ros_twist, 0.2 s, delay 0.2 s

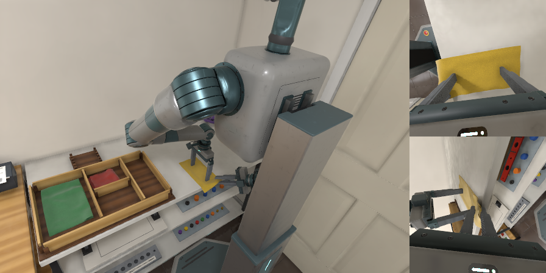R 257 -110 6, 78 42 -46, -50 0 -86, 18. L 365 -68 3, 0 0 -100, 100 -1 0, 127. Base. Camera -319 550 855, 62 -56 -56, -60 -79 12

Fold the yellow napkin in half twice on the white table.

right_twist: {linear: {x: 0.002, y: 0.000, z: 0.000}, angular: {x: 0.00, y: 0.00, z: 0.00}}
right_gripper: {position: 0.018}
left_twist: {linear: {x: 0.000, y: 0.000, z: 0.000}, angular: {x: 0.00, y: 0.00, z: 0.00}}
left_gripper: {position: 0.127}
cmd_vel: {linear: {x: 0.000, y: 0.000}, angular: {z: 0.00}}
